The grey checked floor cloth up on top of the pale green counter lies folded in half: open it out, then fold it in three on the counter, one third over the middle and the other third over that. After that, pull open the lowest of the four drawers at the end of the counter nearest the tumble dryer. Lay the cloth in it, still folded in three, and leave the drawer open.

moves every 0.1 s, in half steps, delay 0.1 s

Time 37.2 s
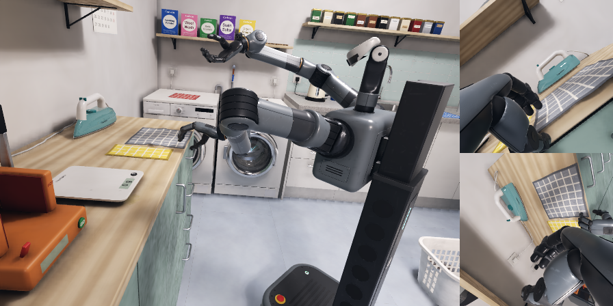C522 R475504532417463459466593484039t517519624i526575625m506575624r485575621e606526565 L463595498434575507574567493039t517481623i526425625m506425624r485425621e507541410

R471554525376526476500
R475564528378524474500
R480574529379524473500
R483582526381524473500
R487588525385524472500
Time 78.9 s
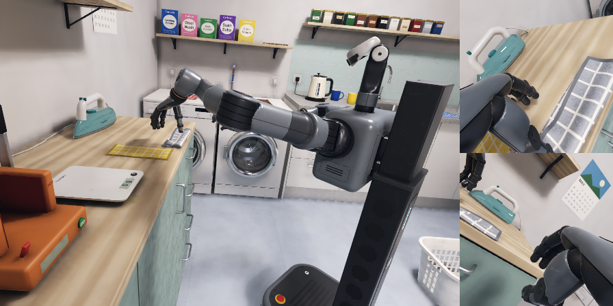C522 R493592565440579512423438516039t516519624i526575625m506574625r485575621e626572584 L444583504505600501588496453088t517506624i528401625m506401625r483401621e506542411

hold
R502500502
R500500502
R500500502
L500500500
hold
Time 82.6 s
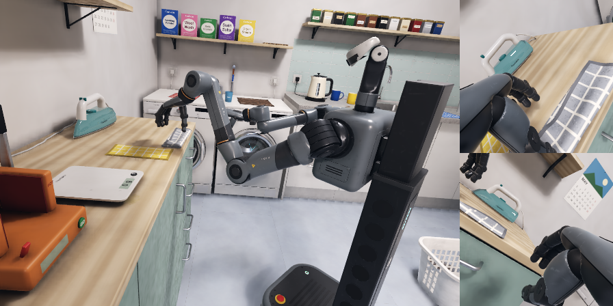C522 R493596562440579512422439516039t516519624i526575625m506575625r485575621e626573584 L450582503493600505591508458072t517498624i528410625m506408625r483408621e518606463

R498544462 L576484483511486532500t500496500i500502500m500502500r500504500
R498544464500498498500 L578490483510488526500t500498500i500503500m500503500
R498542462499498496500e488520490 L580494482509492521500t500497500i500504500
R500542461499496496500e485518489 L580496482506494519500t500499500i500500499m500501500
R498542462e487524487 L582498482506496519500t500493500i500503500m500502500
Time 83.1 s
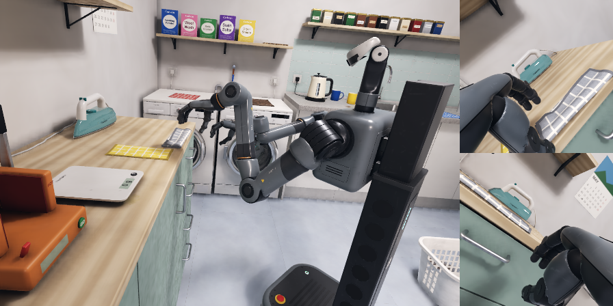C522 R492609552442581510420441514039t516519624i526575625m506575625r485575621e622582581 L470578498466593511589535471062t517493624i527414625m506414625r484414621e531621457

R498544464500498498500 L582498482506496517500t500499500i500501500m500501500
R499538466502496498500 L571498487505496515500t500496500i500503501m500503500
R499526476 L551500491505496511500t500502500i500499500m500501500
R500522482 L540500493502498508500i500500499e545518509
R500520484 L534498497502500508500i500499500m500499500e593520559
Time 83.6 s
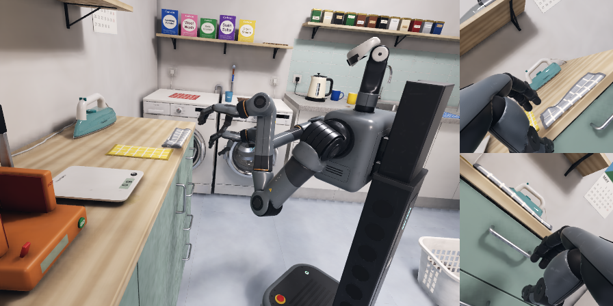C522 R492618543443582509419442512039t516519624i526575625m506575625r485575621e619588577 L487578494452587513584550477058t517490624i527415625m506416625r484414621e541629448

R499516486498498498500 L528498496501498506500e628512587
R500508492 L516498497e589500560
R501502496500500500500 L506500499e531498522
hold
hold
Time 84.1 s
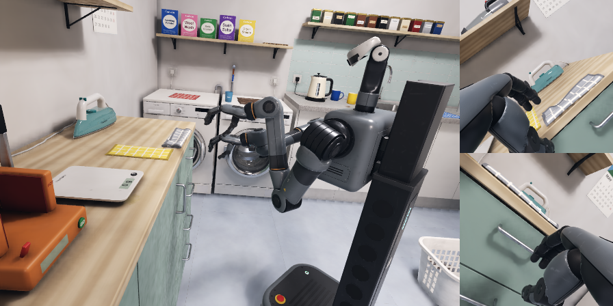C522 R492621541444582508419443511039t516519624i526575625m506575625r485575621e618590576 L492578493449585514582553478060t517491624i527414625m506415625r484414621e562631462

hold
hold
hold
R498500498
L500498502
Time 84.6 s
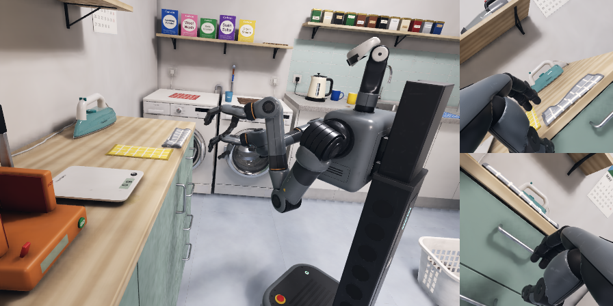C522 R492621541444582508419443511039t516519624i526575625m506575625r485575621e618590576 L492578493449585514582553478060t517491624i527414625m506415625r484414621e562631462

hold
hold
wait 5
L498456500501498504500e436482514
L495412503502498508500e376454531
L490394502502496508500e379430553
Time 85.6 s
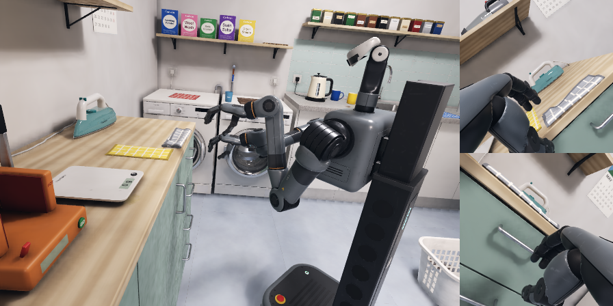C522 R492621540444582508419443511039t516519624i526575625m506575625r485575621e618590575 L492574493448584514582554478060t517491624i527414625m506415625r484414621e557630463

L492392502502496508500e410418565
L495392503502498510500e428412565
L494392501502496510500
L492394502502496510500
L493394504502496510500e468404550
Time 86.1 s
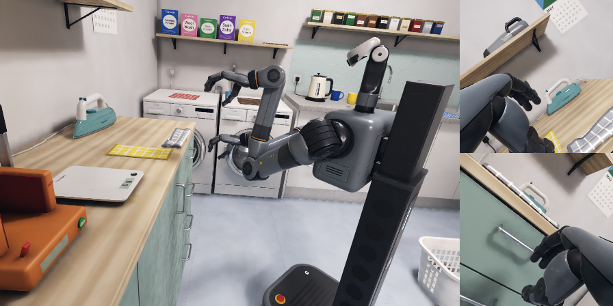C522 R492621540444582508419443511039t516519624i526575625m506575625r485575621e618590575 L490544494441580514578560482060t517491624i527414625m506415625r484414621e531607480

L493392504502496510500e480404549
L495392503502496510500
L494394501502496510500
L492394502502496510500
L492394502502498510500
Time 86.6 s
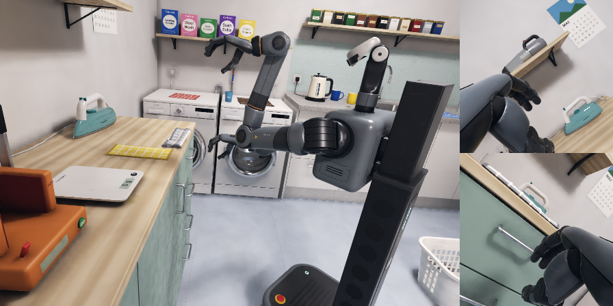C522 R492621541444582508419443511039t516519624i526575625m506575625r485575621e618590575 L487515495435575513574566486060t517491624i527414625m506415625r484414621e524580491

L492400502502498510500e496416511
L496438501502498508500e504452509
hold
hold
hold
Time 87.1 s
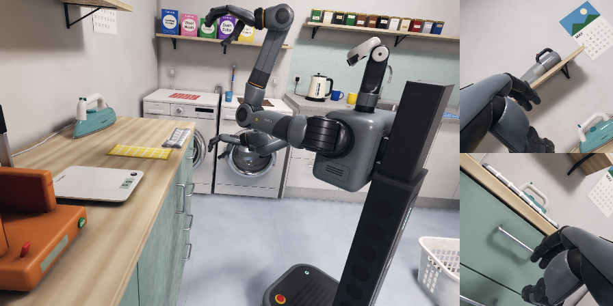C522 R492621540444582508419443511039t516519624i526575625m506575625r485575621e618590575 L486495495430571512570571488060t517491624i527414625m506415625r484414621e523563493

hold
hold
Le512498510
Le535498527
L500498500e554500541
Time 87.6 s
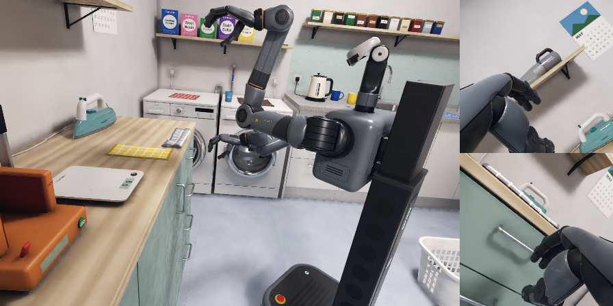C522 R491621540444582508419443511039t516519624i526575625m506575625r485575621e618590575 L485495495430571512570571488060t517491624i527414625m506415625r484414621e524564494

Le560498542
L502498500e563490537
Le563492533
Le553494525
hold
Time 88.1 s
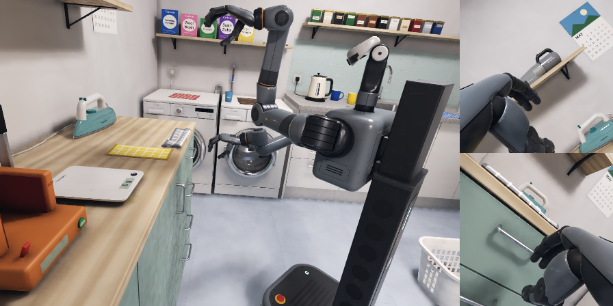C522 R491621541443582508419443511039t516519624i526575625m506575625r485575621e618590575 L485495495430571513569571488060t517491624i527414625m506415625r484414621e540562504

hold
hold
hold
hold
L502498500
L504490499502500502500
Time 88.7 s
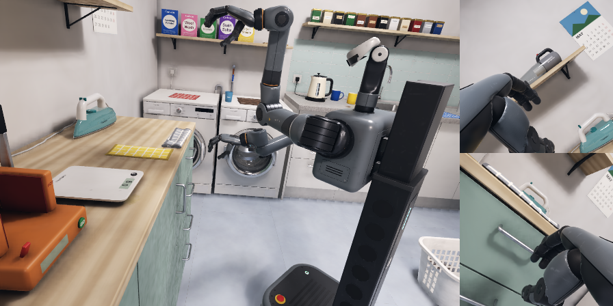C522 R491621540444582508419443511039t516519624i526575625m506575625r485575621e618590575 L485495495430570513569571488060t517491624i527414625m506415625r484414621e543562506

L507476496506500507500e491490496
L513460493511502512500e477486491
L521446491514504517500e464484483
R500500500 L529434492517504523500e461480480
L538424494518506525500e456472475
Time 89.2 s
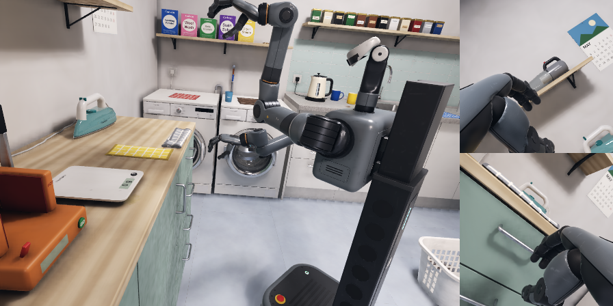C522 R492621540444582508419443511039t516519624i526575625m506575625r485575621e618590575 L488487494425563518563577492060t517491624i527414625m506415625r484414621e538559504

L548418496517508529500e450464466
L557416498515510531500e446464461
L562420503513512530500e442460451
L566428510508512529500e442456443
L565440518502510528500e445456436
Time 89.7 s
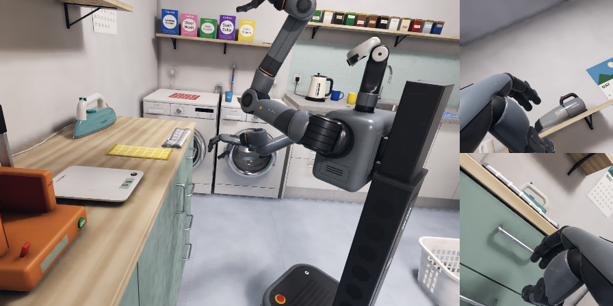C522 R491621541444582508419443511039t516519624i526575625m506575625r485575621e618590575 L501464494413538531540591501060t517491624i527414625m506415625r484414621e525549494

L557456528497510523500e447456428
L547472537494510518500e449456419
L529492541490506510500e454458412
L509508541486502503500e461462408
L486524538485500497500e469466404
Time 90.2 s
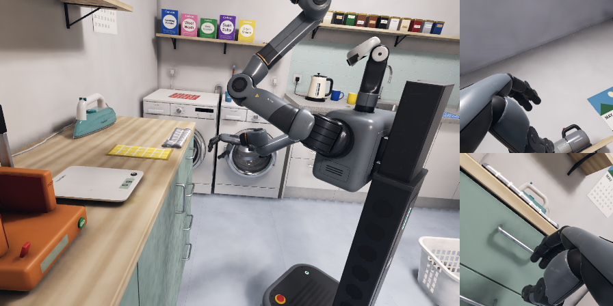C522 R491621541444582508419443511039t516519624i526575625m506575625r485575621e618590575 L515453502409522536522597496060t517491624i527414625m506415625r484414621e511537474

L466536530485496489500e477470403
L449546519486492483500e483474405
L436552506489488478500e490478408
L427556495491486475500e495484411
L425558484492484475500e500488418
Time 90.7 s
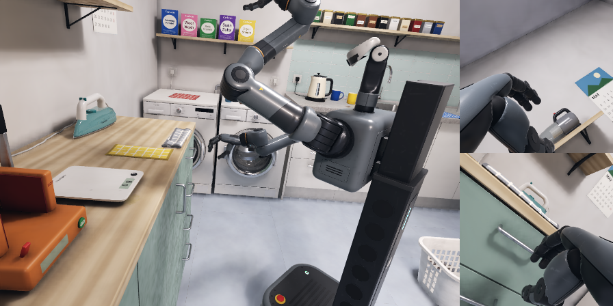C522 R491621541444582508419443511039t516519624i526575625m506575625r485575621e618590575 L505463508411536526534593486060t517491624i527414625m506415625r484414621e505529448

L429556475496484474500e505492427
L434552471499484476500e507494437
L445544471500484480500e507496449
L458536474500488482500e507496459
L469528480501492485500e506500470
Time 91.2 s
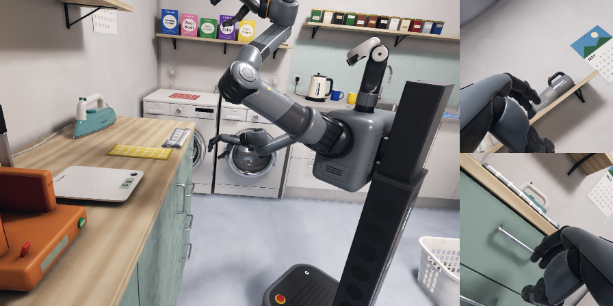C522 R491621540444582508419443511039t516519624i526575625m506575625r485575621e618590575 L486478501418556511555583490060t517491624i527414625m506415625r484414621e506527429

L481518486500494492500e502502483
Le501500494
hold
hold
hold
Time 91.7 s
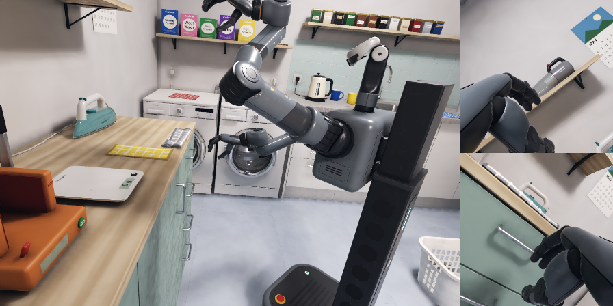C522 R491621541444582508419443511039t516519624i526575625m506575625r485575621e618590575 L482483498422562508561579493060t517491624i527414625m506415625r484414621e507527425

hold
L500500498
hold
R500504500 L500504500
R500510500e500510502 L500510500e500510502
R500518500e500516502 L500518500e500520502
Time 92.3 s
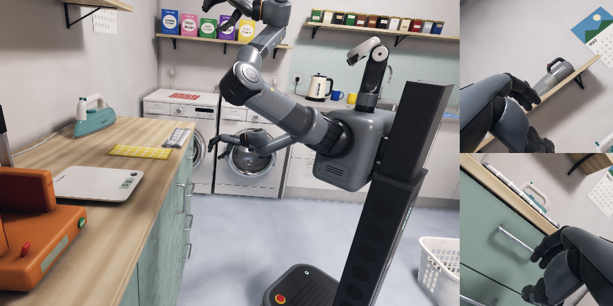C522 R491622541444582508419443511039t516519624i526575625m506575625r485575621e618590575 L482483498422562508561579493060t517491624i527414625m506415625r484414621e507527425

R500524500e500524502 L500524500e500524502
R500528500e500528500 L500528500e500528502
R502534500e500536500 L502534500e500536500
R500540500e500542500 L500542500e500540500
R500548500e502546498 L500548500e500544498
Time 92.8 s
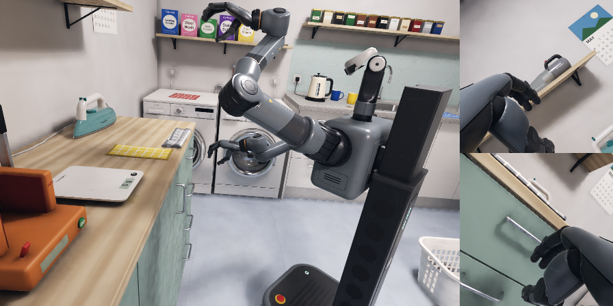C522 R492630540444582508419443511039t516519624i526575625m506575625r485575621e618597575 L482491498422562508561579493060t517491624i527414625m506415625r484414621e507534425

R500550500e502546498 L500550500e499544496
R500546500e502544500 L500544500e500542498
R500542500e500542500 L500542500e500542500
R500540500e500542500 L502540500e500540502
R500540500e500540500 L502540500e500540502
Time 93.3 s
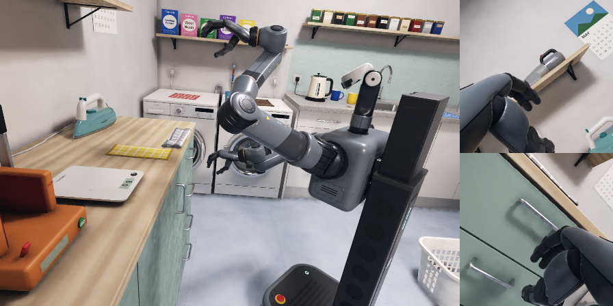C522 R491643541444582508419443511039t516519624i526575625m506575625r485575621e618610575 L482504498422562508561579493060t517491624i527414625m506415625r484414621e507546424

R500540500e500540500 L500540500e500540502
R500540500e500542500 L500540500e500540500
R500538500e500540502 L500538500e500540502
R502540500e500540502 L500540500e500542502
R502542500e502542500 L500544500e500542500
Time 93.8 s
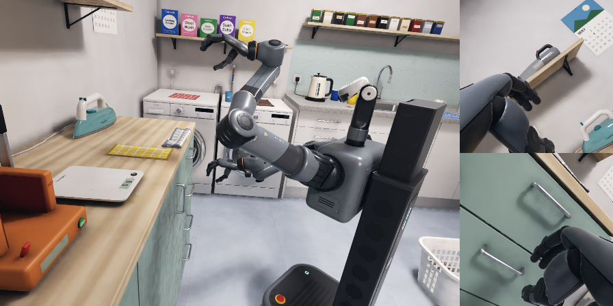C522 R491654541444582508419443511039t516519624i526575625m506575625r485575621e618621575 L482515498422562508561579493060t517491624i527414625m506415625r484414621e507557424

R500542500e500542500 L500542500e500540500
R500542500e500542500 L502542500e500540500
R500542500e500542500 L502540500e500540500
R500540500e500540500 L500540500e500540500
R500538500e500540500 L500538500e500540500
